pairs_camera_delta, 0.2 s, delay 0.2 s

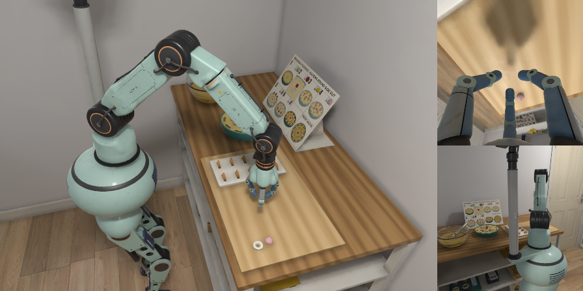R 145 174 1085, 1 77 64, 79 39 -48, 34, tips 0 -25 146, 22 12 146, -22 12 147. Base. Camera 921, 0 -77 -63

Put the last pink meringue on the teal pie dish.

position x=+12 y=+82 z=-65 rotation rx=-0.2 ry=+1.8 rz=+1.2 grip=-1 thumb thumb_x=+0 thumb_y=+0 thumb_z=+0 index index_x=+0 index_y=+0 index_z=+0 middle middle_x=+1 middle_y=+0 middle_z=+0 | base forward=+0 left=+0 turn_left=+0.0
